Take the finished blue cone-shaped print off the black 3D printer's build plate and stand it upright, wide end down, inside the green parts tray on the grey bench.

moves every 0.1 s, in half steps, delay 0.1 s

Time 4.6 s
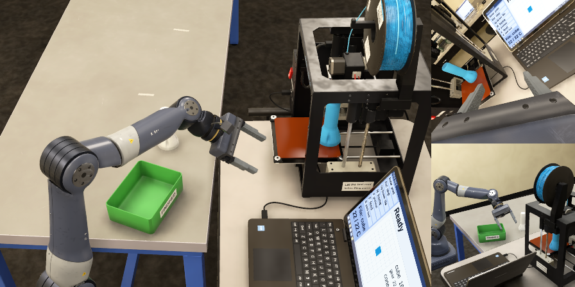C543 R522764524582558497475529408088e416712466

R540506559487474479500
R540506559485474480496
R536506556486474482500
R535506555487474479500
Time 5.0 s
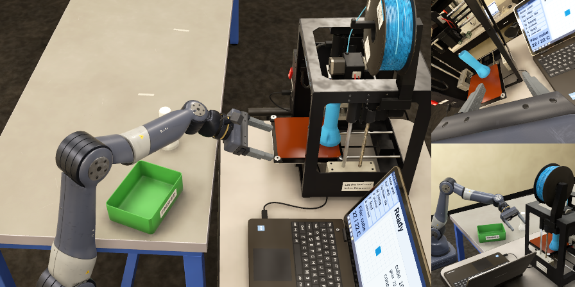C543 R531765538589545508498521402084e423715473

R535504548488476481500
R534504546489478483497
R533504545489478483500
R527504541489480485500
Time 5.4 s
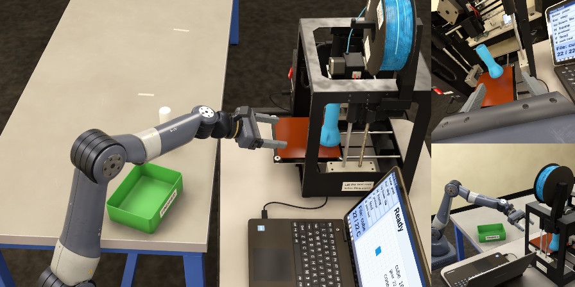C543 R539767549592534520518510402081e429719479

R522500532490482487500
R518500523493486488500
R515500515494490492500
R509500511498494494500
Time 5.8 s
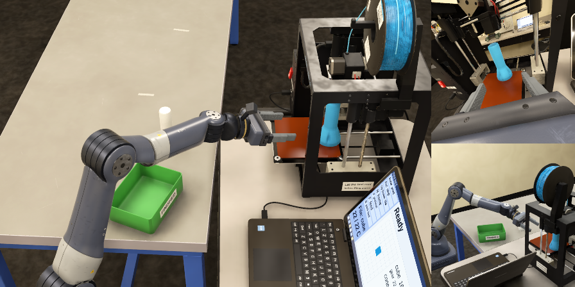C543 R543767556592528529529502404081e433722483

R502498506499496498500
hold
R499498498
hold
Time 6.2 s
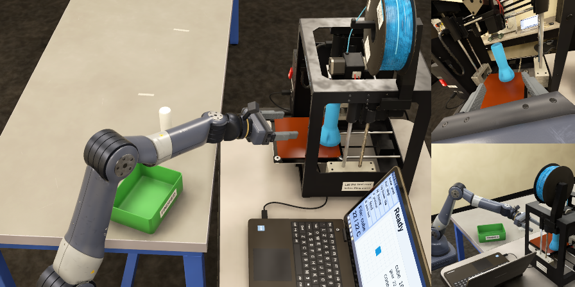C543 R545768557591527531533500405081e435723484

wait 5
R502498499
R509498501
R517498504
R525498507
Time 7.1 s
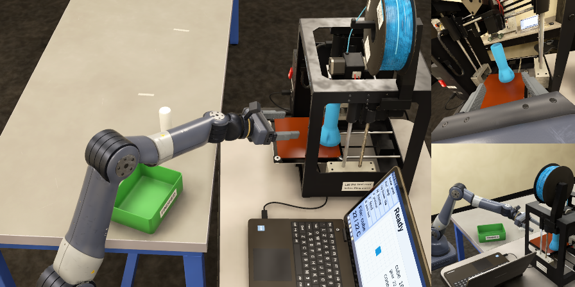C543 R546767558591527531533500405081e435723484

R532498510
R539498512
R542496513
R542496513
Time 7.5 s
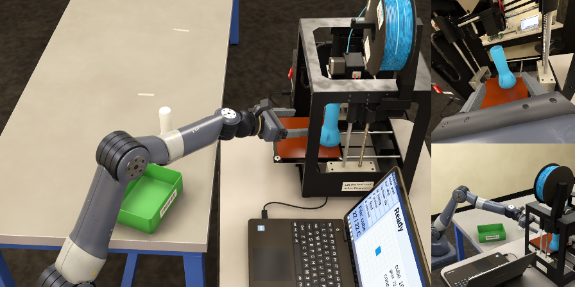C543 R554768560591527531532500405081e440727487

R543500510
R544502508499500498500
R543500510
R543496515
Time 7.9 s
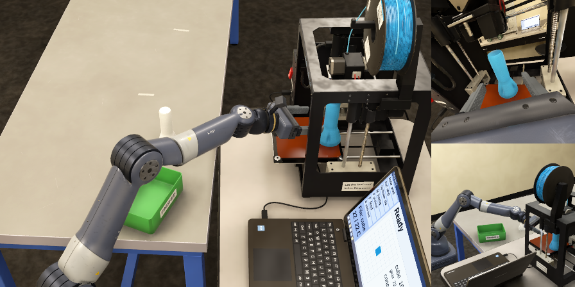C543 R564768563591527531532500405081e447733490

R544496517
R541496516
R542496513
R541496511
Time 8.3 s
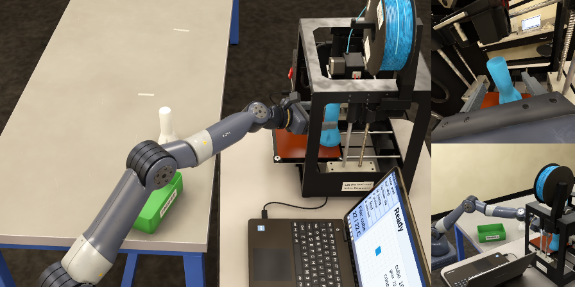C543 R574767567591527531532500405081e454742495

R535498512
R526498511
R518496508
R512496502
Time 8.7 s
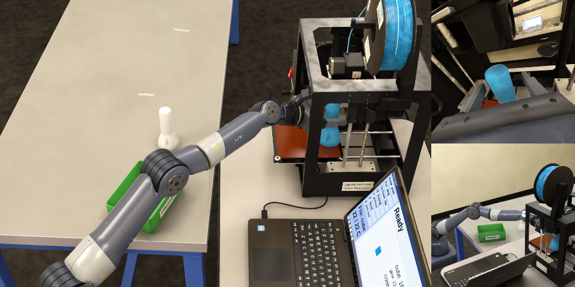C543 R581768570591527531532500405081e461753498

hold
hold
R497496499502500499500
hold
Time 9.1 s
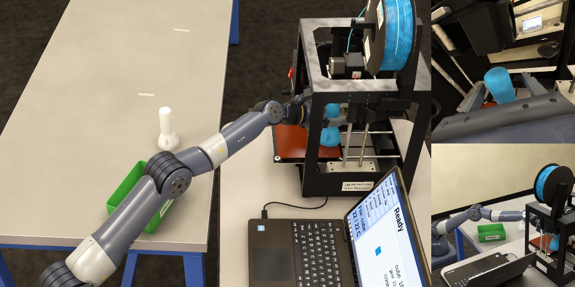C543 R582767570591526531532500405081e462756499

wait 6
R497498499500500500479
R496498500500500500460
R496498500500500500460
R497498499500500500460
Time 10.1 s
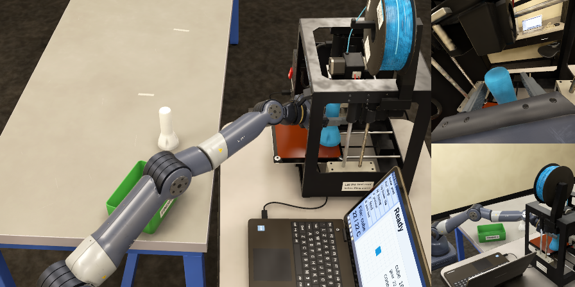C543 R582767570591526531532500405071e462755499

R497498499500500500467
hold
hold
hold
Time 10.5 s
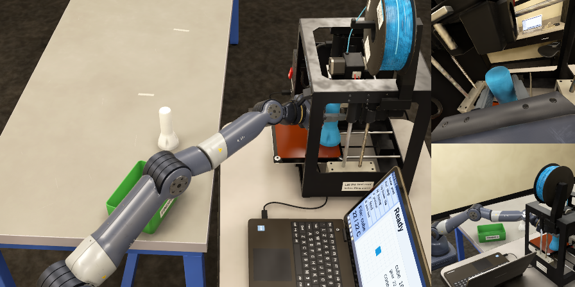C543 R582767570591526531532500405038e462755499

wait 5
R497496499
R497492499
R497490499
R497488497
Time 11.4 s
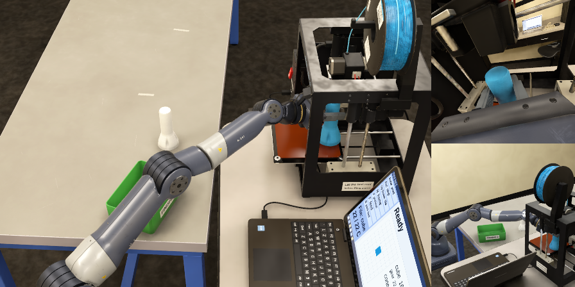C543 R582767571591526531532500405038e462755499

R497486497
R499486498
R500488500
R499492498
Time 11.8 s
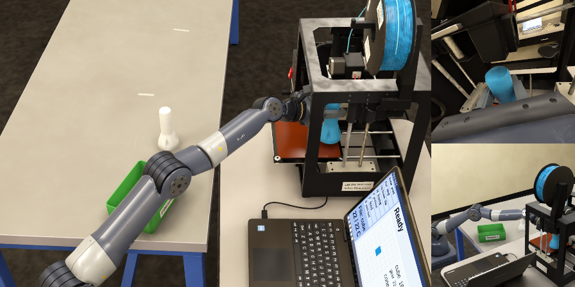C543 R582764571591526531532500405038e462755499

R497494499
hold
hold
hold
R494496496
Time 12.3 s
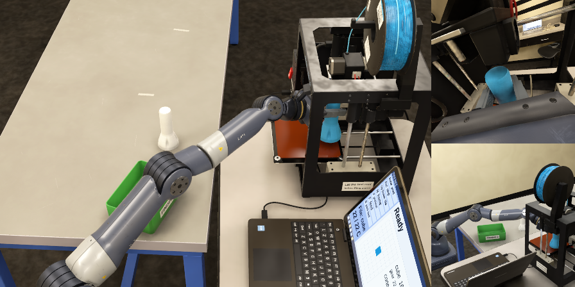C543 R582764571591526531532500405038e462756500

R489496494
R482496494
R476498495
R466498492
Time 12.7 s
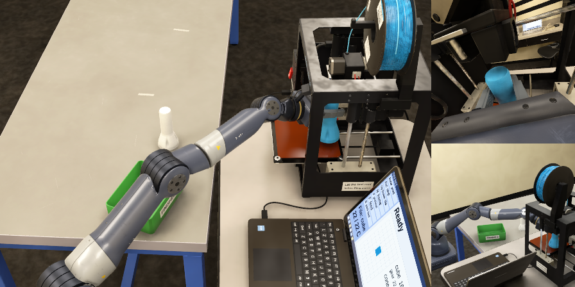C543 R581764570591526531532500405038e461752499

R458496493
R451496492
R448496489
R440494486
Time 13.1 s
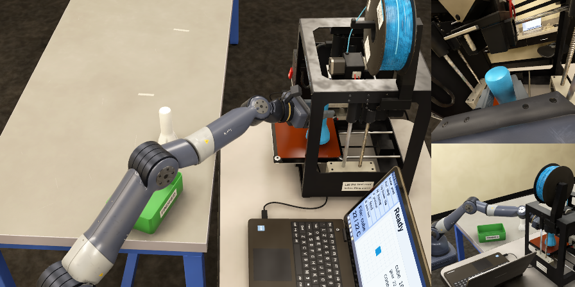C543 R572764569591526531532500405038e454743496

R436496485
R429496486
R424496484
R421498483
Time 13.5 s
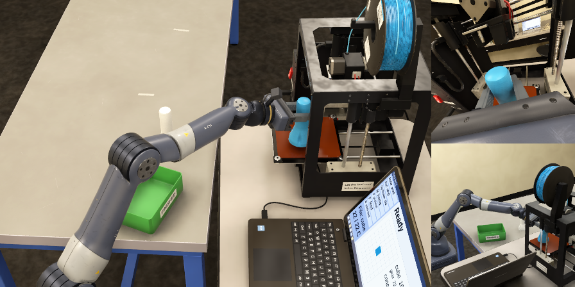C543 R558763566591526531533500405038e444732491

R418500484
R418500484
R417498482
R415500479
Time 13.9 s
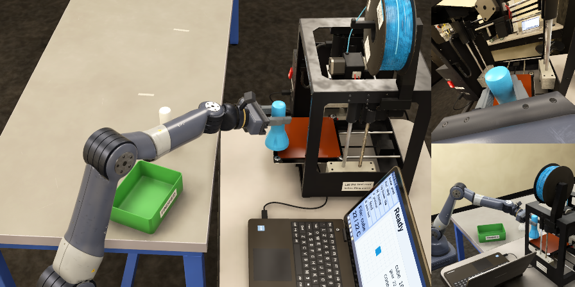C543 R540763562591526532533500405038e432722485

R412502476
R411502478
R413504482
R413506482
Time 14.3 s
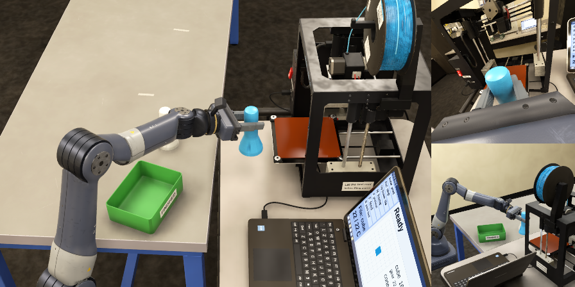C543 R521763558591526532533500405038e421716477

R412506480
R413504482
R415502483
R417498482
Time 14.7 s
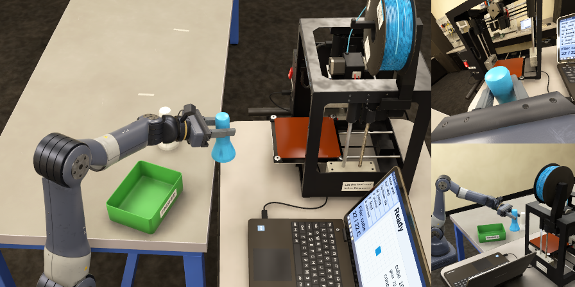C543 R501765553591526532533500405038e411712469

R416496480
R420498483
R420502485
R420508483
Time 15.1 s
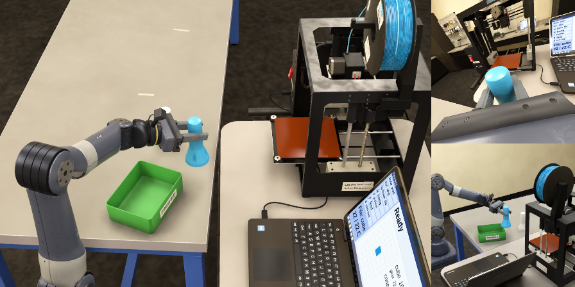C543 R483764549591526532533500406038e404710461

R421510481
R423510482
R427512485
R430518488
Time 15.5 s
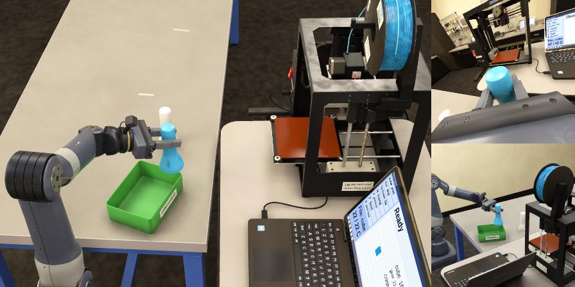C543 R465766545591526532533500406038e401709455

R433524491
R444536490
R458546491
R474550495
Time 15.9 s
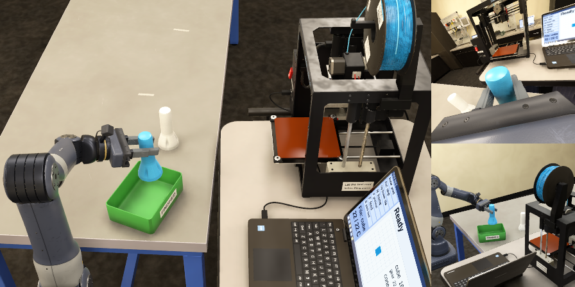C543 R450772542591526532533500405038e400709455

R486552497
R493554499
R496554500
R498548501
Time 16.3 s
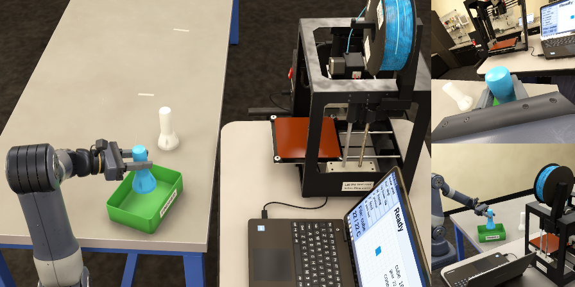C543 R446783542591526531532500405038e399710463

R500542500
R503534501
R504530498
R503524497
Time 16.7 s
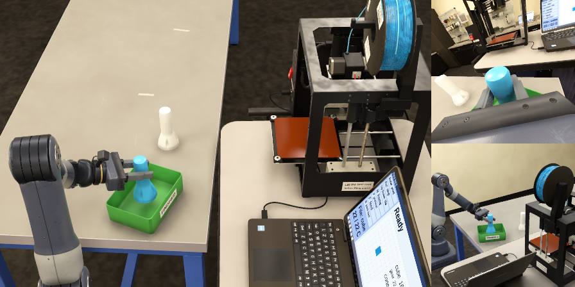C543 R446792542591526531532500405038e398712471

R501518497
R499510498
R500506500
R500502500
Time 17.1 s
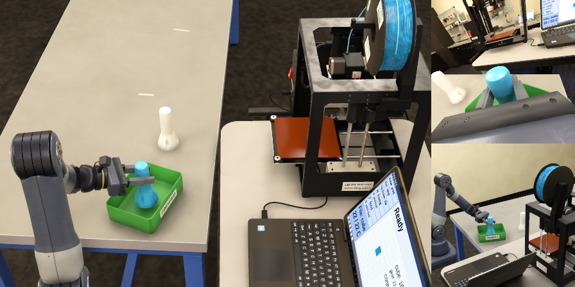C543 R446797542591526531532500405038e398713475

hold
hold
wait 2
R504500498
hold
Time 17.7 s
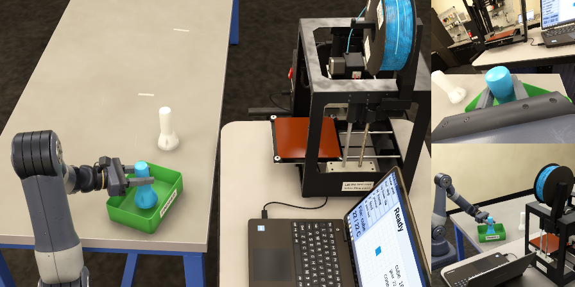C543 R446797542591526531532500405038e398713475

R502502499
hold
hold
hold
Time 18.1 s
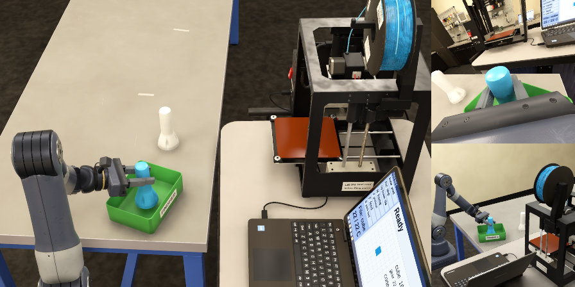C543 R446797542591526531532500405038e398713476

R502502499
R502506499
R501508497
R501508497
R500508500
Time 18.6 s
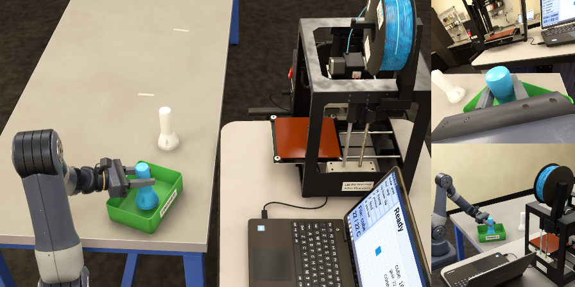C543 R447798542591526531532500405038e398713477

R500508500
R502506499
R502504499
R502504499
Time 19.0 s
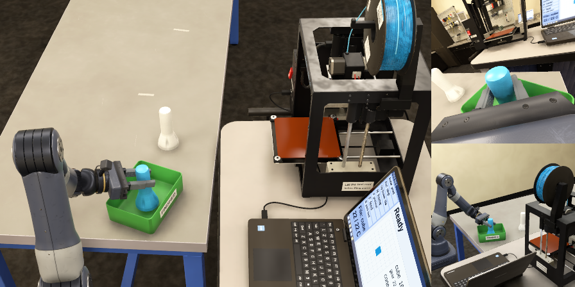C543 R447800542591526531532500405038e397714479

hold
R502502499
hold
R501502497
